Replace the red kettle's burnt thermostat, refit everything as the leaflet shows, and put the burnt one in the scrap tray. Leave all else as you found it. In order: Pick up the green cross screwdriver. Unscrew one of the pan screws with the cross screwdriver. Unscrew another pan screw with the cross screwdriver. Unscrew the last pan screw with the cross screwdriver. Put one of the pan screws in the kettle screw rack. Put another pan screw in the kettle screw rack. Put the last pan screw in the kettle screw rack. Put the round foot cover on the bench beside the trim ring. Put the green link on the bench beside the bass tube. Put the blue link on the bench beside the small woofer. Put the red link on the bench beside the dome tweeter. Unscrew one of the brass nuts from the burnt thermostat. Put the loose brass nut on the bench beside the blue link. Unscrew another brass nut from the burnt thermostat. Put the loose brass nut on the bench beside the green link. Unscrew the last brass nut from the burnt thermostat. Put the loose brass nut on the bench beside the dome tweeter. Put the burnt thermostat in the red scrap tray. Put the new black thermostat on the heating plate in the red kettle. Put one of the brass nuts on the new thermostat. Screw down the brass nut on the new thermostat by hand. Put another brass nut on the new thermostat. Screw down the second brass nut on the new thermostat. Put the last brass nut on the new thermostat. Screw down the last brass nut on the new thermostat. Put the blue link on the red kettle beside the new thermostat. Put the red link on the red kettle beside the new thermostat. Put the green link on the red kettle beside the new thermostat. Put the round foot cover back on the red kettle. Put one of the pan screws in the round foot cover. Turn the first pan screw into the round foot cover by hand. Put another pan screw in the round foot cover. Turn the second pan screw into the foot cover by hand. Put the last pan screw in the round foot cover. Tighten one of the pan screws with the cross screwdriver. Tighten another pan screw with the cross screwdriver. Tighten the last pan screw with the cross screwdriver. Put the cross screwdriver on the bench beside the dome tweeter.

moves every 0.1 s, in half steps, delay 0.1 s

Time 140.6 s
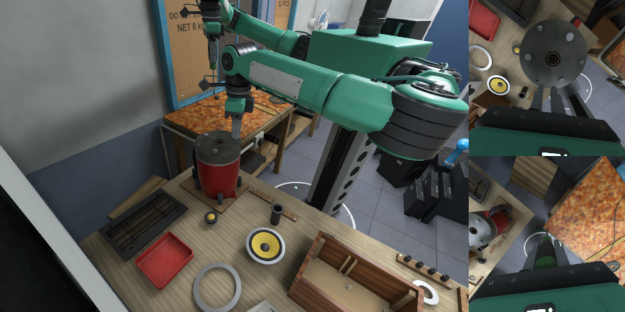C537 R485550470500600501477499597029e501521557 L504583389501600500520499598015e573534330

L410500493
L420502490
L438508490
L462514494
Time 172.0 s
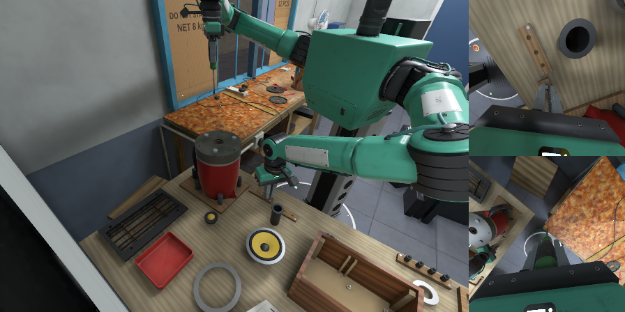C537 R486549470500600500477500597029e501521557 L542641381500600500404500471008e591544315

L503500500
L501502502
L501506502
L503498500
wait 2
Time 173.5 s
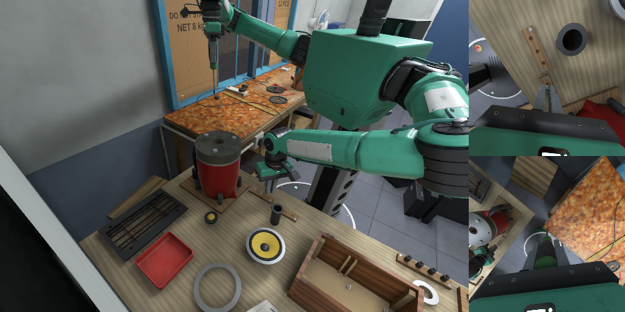C537 R486549470500600500477500597029e501521557 L542637382500600500404500472008e592542314

L503506500
L503502500
hold
hold
hold
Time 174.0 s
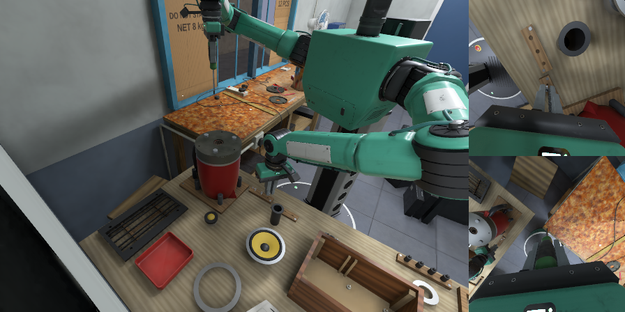C537 R486549470500600500477500597029e501521557 L542638382500600500404500472008e592542314

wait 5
L502502499
L500506500
L501508502
L501508502
L501510502
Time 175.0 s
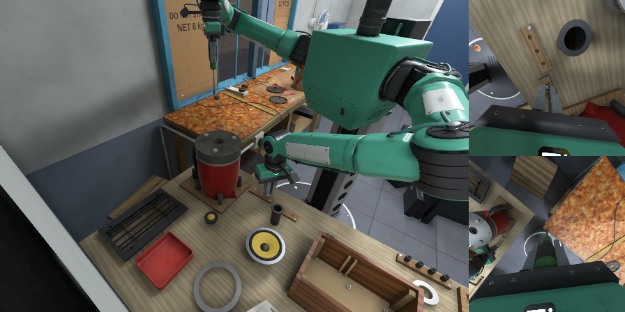C537 R486549470500600500477500597029e501521557 L542639382500600500404500472008e591544315

L503510500501500502500
L504508499
L504508499
L503498500
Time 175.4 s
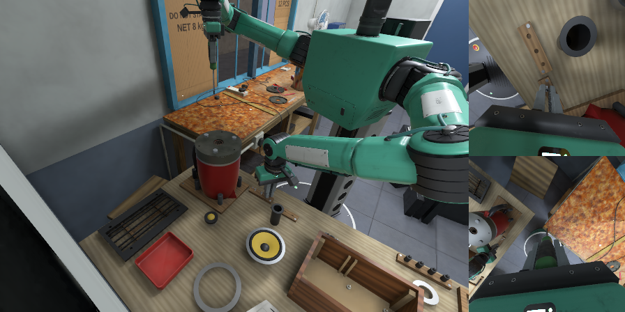C537 R486549470500600500477500597029e501521557 L542641382500600500404500472008e591545315

hold
hold
hold
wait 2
L503500500500494500500
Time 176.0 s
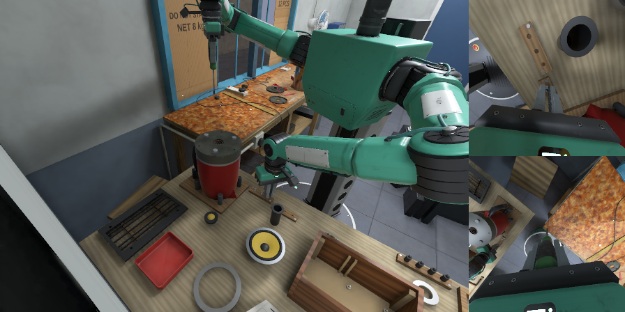C537 R486549470500600500477500597029e501521557 L542641382500600501404500472008e591545315

L503500500500460500500
L502502499500422500500
L502502499500406500500e505514496
L503500500500404500500
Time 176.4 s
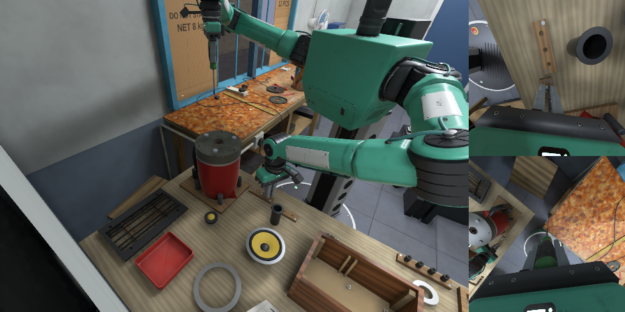C537 R486549470500600500477500597029e501522557 L542641382500600500422500437008e592547314

L501500502500404500500
L501500502500402500500
L500500500500402500500
L499500498500410500500e503516500
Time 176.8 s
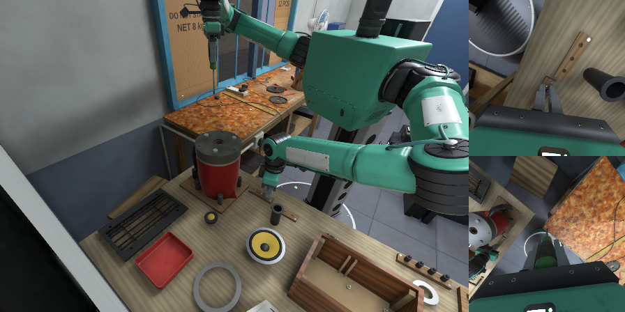C537 R486549470500600500477500597029e501522557 L542641382500600500484500401008e594552313

L500500497500444500500
L502500499500488500500
L503500498500538500500
L505498496498578501500e496484501
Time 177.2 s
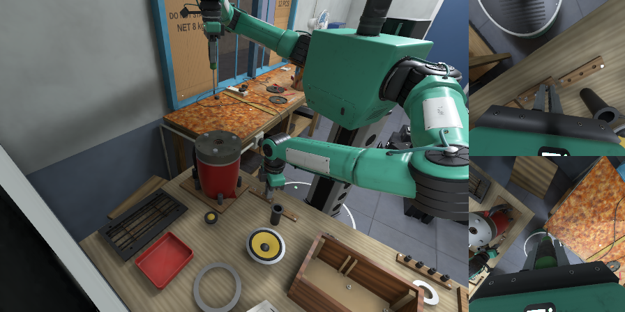C537 R486550470500600500477500597029e501521557 L541642382500600500512500401008e594552313

L506498498498594501500
L506498501498596501500
L504498502500598500500e488482507
L501498502499596498500
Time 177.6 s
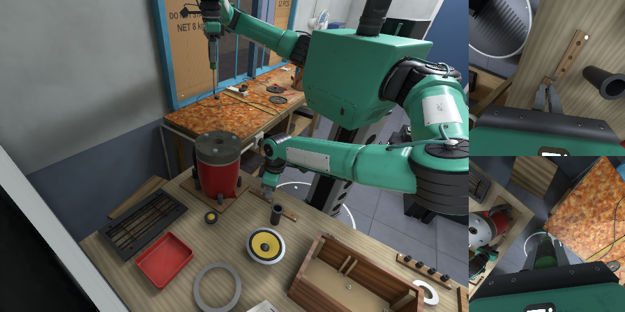C537 R486549470500600500477500597029e501521557 L541642382499600500446500416008e592548314

L500500500499596498500
L500500497500590500500
L500498497501556502500
Le496494501
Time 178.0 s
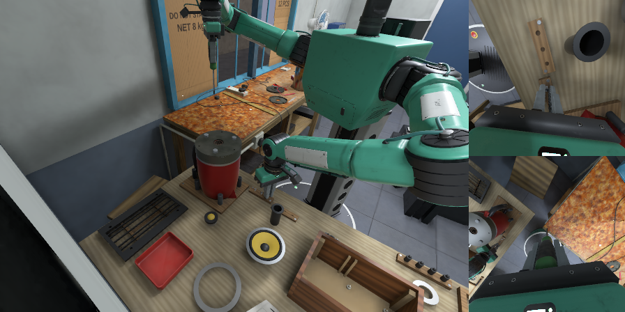C537 R486549470500600500477500597029e501521557 L541642382500600500405500468008e591546315

L502498499500502500500
hold
hold
L502502499
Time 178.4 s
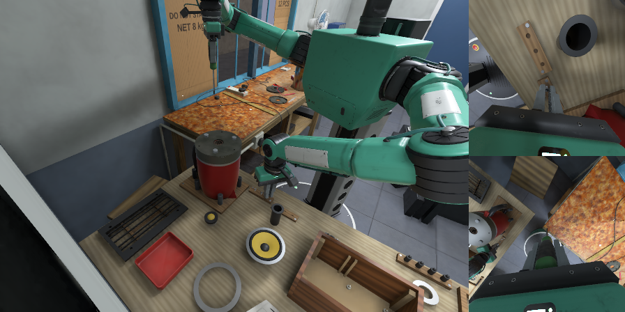C537 R486549470500600500477500597029e501521557 L541642382500600500404500471008e591545315

L503506500
L503508500
L503506500
hold
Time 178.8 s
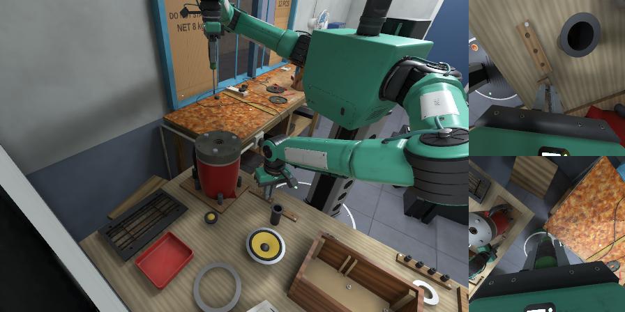C537 R486549470500600500477500597029e501521557 L541643382500600500404500471008e591546315

L503498500
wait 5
L502498499500500500515
L502498499500500500507
hold
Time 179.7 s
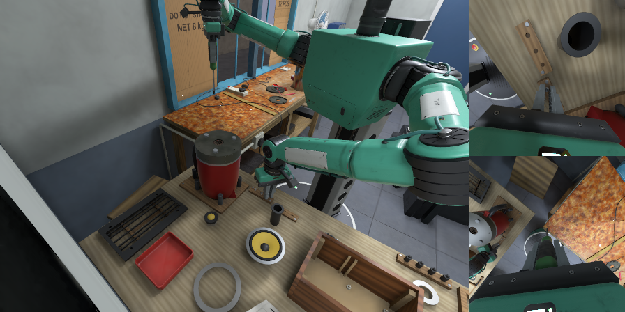C537 R486549470500600500477500597029e501521557 L541643382500600500404500471023e591546315

hold
hold
hold
L502486499
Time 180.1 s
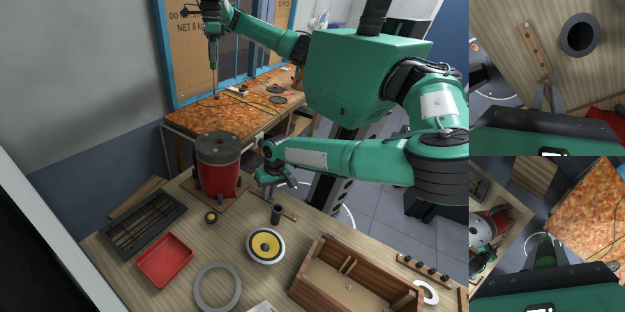C537 R486549470500600500477500597029e501521557 L541643382500600500404500471015e591546315

L502470499
L500452500
L501436502500498500510
L501414502500492500500
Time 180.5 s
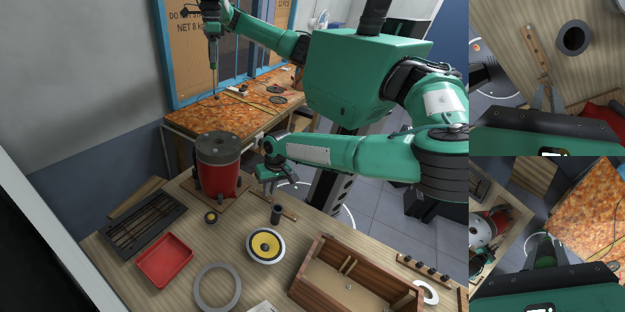C537 R486549470500600500477500597029e501521557 L541635382500600500404500471016e593541314

L504400502500486500511e514444499
L500390503500482500500
L497390505500480500511
L491392505500480500500
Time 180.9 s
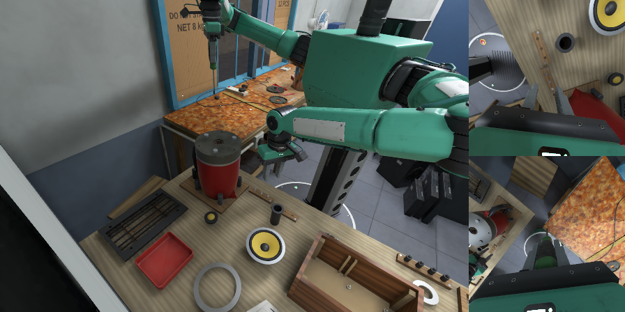C537 R486549470500600500477500597029e501521557 L541613382499600500408500461045e597528313

L487394506500482500510e504442512
L480396511500482500500
L470402517499480498510
L446430528499480498500
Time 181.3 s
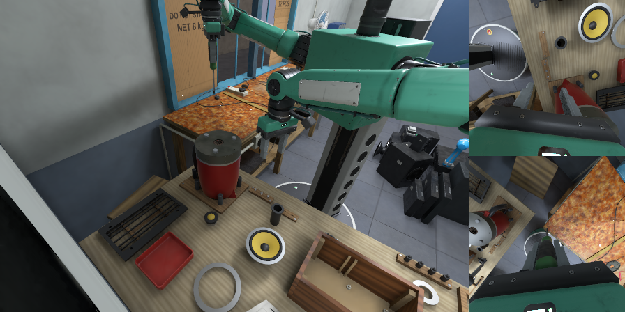C537 R486549470500600500477500597029e501521557 L537590384499600500415499448065e597516317

L422460537500482500507
L407482544500482500500
L405496548500482500500e420498564
L413502549501482502500e426504564
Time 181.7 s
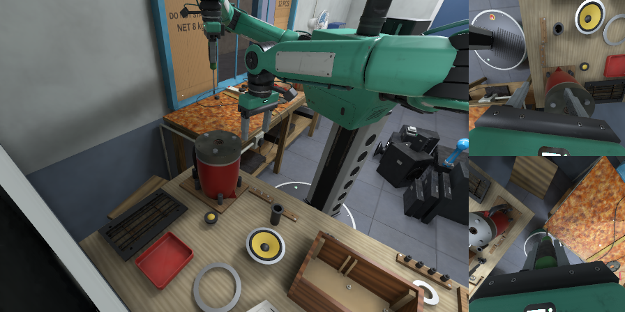C537 R485550470500600501477499597029e501521557 L519582393501600500423500436073e581514329

L428504545501480502500e438506560
L448508534500480503500
L468512518500482503500
L485516507501482502500
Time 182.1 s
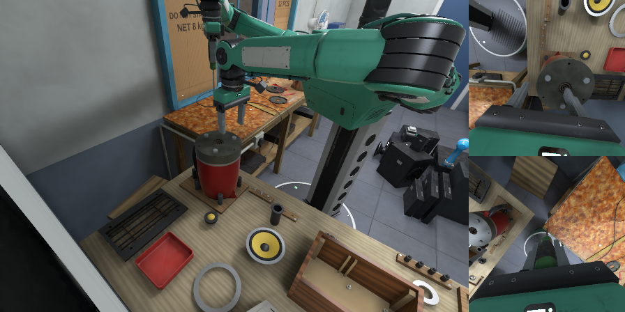C537 R485550470500600500477500597029e501521557 L504584402500600500433500425073e571514339

L496518501501482502500
L502514499
hold
hold
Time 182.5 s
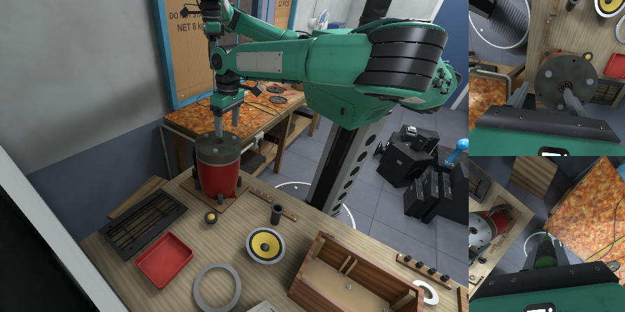C537 R486549470500600500477500597029e501521557 L503587402500600501441500419073e570516339

hold
hold
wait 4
L503510498
L505520496
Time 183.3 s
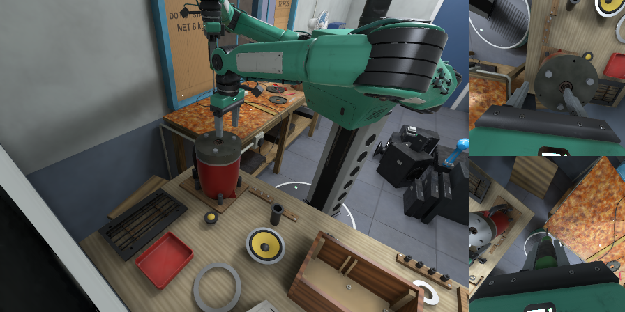C537 R486549470500600500477500597029e501521557 L503587402500600500441500419073e570516339

L506522498
L504514499
L503506500
hold
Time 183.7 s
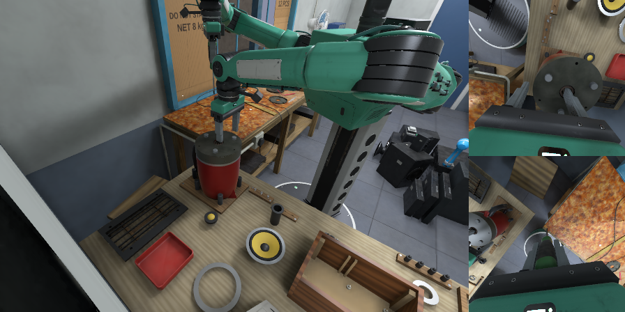C537 R486549470500600500477500597029e501521557 L503591402500600500441500419073e570518339

hold
hold
L503500498
hold
L503502498
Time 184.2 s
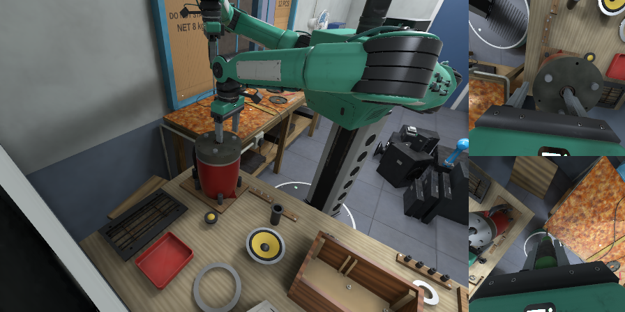C537 R486549470500600500477500597029e501521557 L503592402500600500441500419073e570518339

L502504499
hold
L502502499
L503498500
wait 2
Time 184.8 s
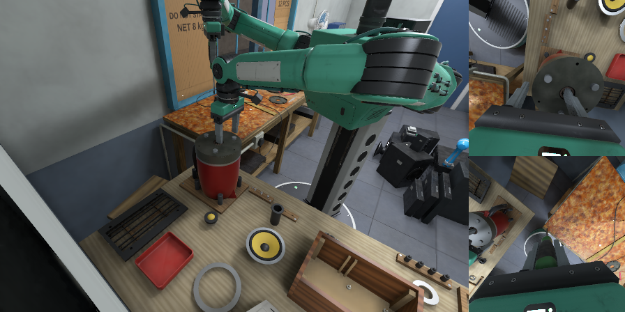C537 R486550470500600500477500597029e501521557 L503592402500600500441500419073e570518339

hold
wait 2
L503498498500500500460
L503498498500500500460
L503498500500500500460
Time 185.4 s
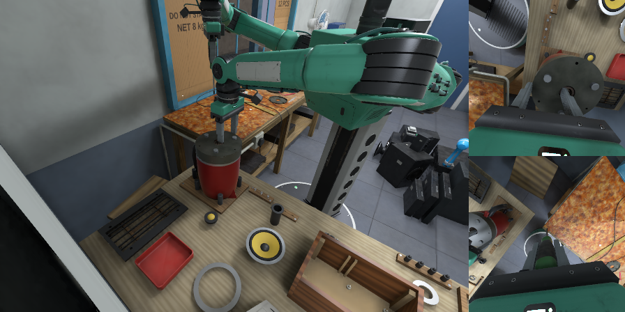C537 R486549470500600500477500597029e501521557 L503592402500600500441500419059e570518339

L503498500500500500490
L503498500500500500490
L504498499500500500490
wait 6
L503498498
hold
hold
L503484498
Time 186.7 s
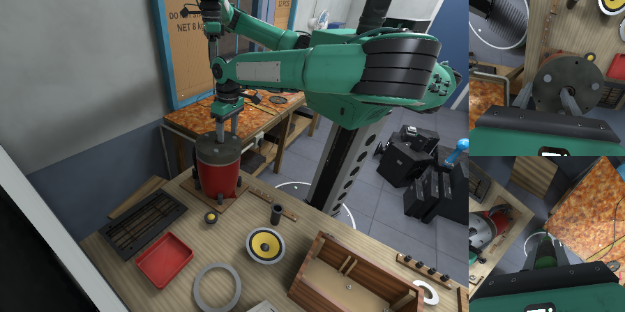C537 R486549470500600500477500597029e501521557 L503592402500600500441500420059e570519339

L503468498
L503454498
L503442498
L500422497498498501500
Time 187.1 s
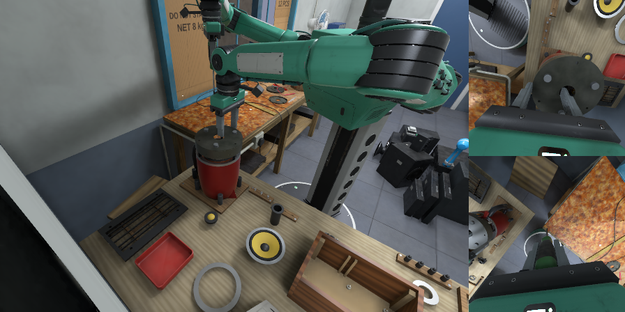C537 R486549470500600500477500597029e501521557 L503583401500600500441500419059e571515339

L498406494500496500500
L499418470500494500500
L505442439500494500500
L510470413500494500500
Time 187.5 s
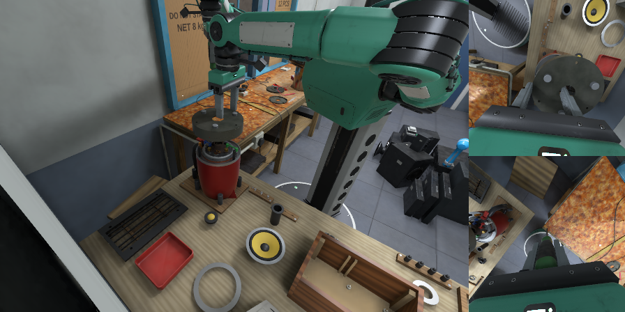C537 R486549470500600500477500597029e501521557 L502567395500600500444500417059e576508337

L510490397500494500500e542504456
L506498393500494500500e539510459
L502498396498496501500e534512465
L502498393497494500500e531514468
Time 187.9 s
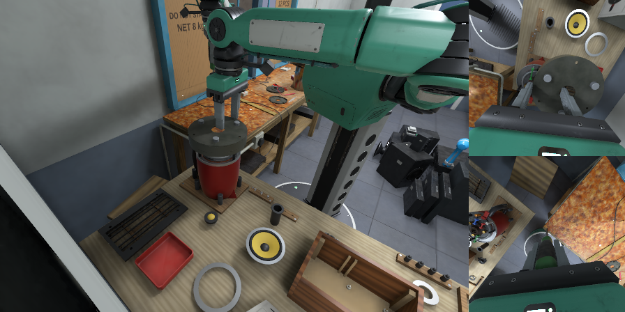C537 R486549470500600500477500597029e501521557 L503566372500600500447500415059e585510327

L503498388499494498500e532514469
L504498387500494500500
L504500387498494501500
L504508389498494501500
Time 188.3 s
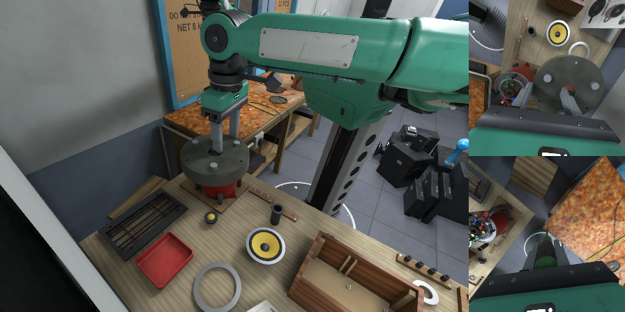C537 R486549470500600500477500597029e501521557 L503566347500600500452500413059e593513320

L502518396500494500500
L500536400500494500500
L499554406498494501500
L501576425498494501500e503538488
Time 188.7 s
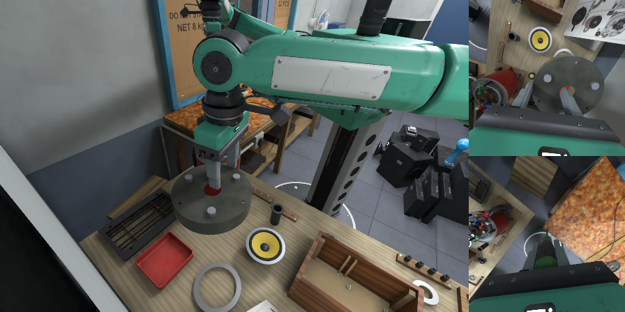C537 R486549470500600500477500597029e501521557 L503574325500600500456501410059e596519316

L506590447498494501500e501540489
L506598472498494501500e495546491
L503604490e491550495
L502606496500496500500e486550498
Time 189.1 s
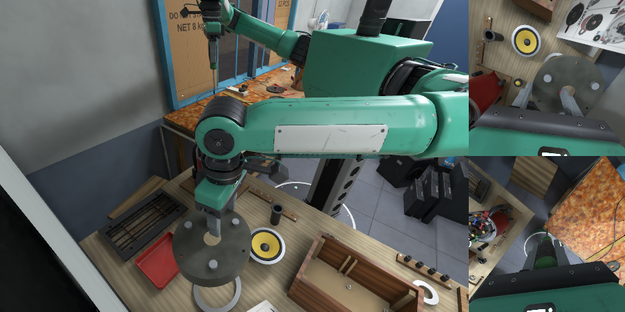C537 R486549470500600500477500597029e501521557 L503596317500600500459500409059e596529314

L505606496500494500500
L507606497498492501500
L509602498498494501500
L506592501501494502500
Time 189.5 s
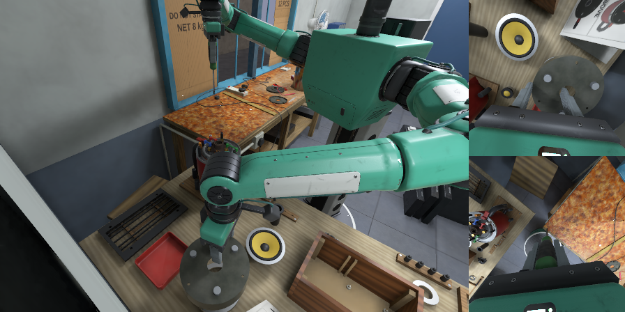C537 R486549470500600500477500597029e501521557 L504619316500600500463500407059e594539313

L504582502501494502500
L505562503498494501500
L505546503498494501500
L501530502500494500500
